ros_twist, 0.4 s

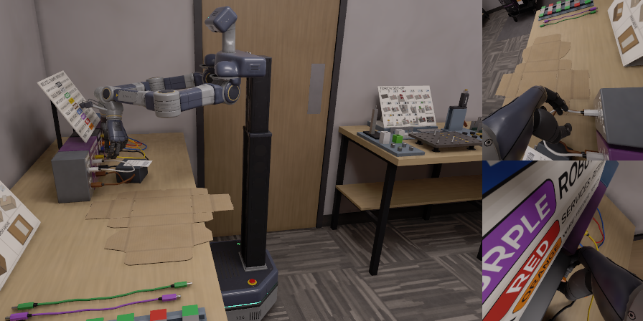R 619 -104 123, -1 42 -91, -3 -91 -42, 9, tips 13 35 124, 23 59 126, 5 60 125, -10 43 56, -22 41 51. L 563 240 180, 34 -19 -92, 44 -83 34, 24, tips 15 -27 124, 23 -66 126, 6 -66 125, -10 -40 66, -22 -39 60. Base. Camera 323 1688 667, -20 -92 -35, -98 20 2

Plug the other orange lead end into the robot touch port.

right_twist: {linear: {x: 0.009, y: 0.001, z: 0.004}, angular: {x: 0.00, y: 0.00, z: 0.00}}
right_gripper: {position: 0.000}
right_thumb: {thumb_x: 0.000, thumb_y: 0.000, thumb_z: 0.000}
right_index: {index_x: 0.000, index_y: 0.000, index_z: 0.000}
right_middle: {middle_x: 0.000, middle_y: 0.000, middle_z: 0.000}
right_ring: {ring_x: 0.000, ring_y: 0.000, ring_z: 0.000}
right_little: {little_x: 0.000, little_y: 0.000, little_z: 0.000}
left_twist: {linear: {x: 0.001, y: 0.000, z: 0.000}, angular: {x: 0.00, y: 0.00, z: 0.00}}
left_gripper: {position: 0.024}
left_thumb: {thumb_x: 0.000, thumb_y: 0.000, thumb_z: 0.000}
left_index: {index_x: 0.000, index_y: 0.000, index_z: 0.000}
left_middle: {middle_x: 0.000, middle_y: 0.000, middle_z: 0.000}
left_ring: {ring_x: 0.000, ring_y: 0.000, ring_z: 0.000}
left_little: {little_x: 0.000, little_y: 0.000, little_z: 0.000}
cmd_vel: {linear: {x: 0.000, y: 0.000}, angular: {z: 0.000}}
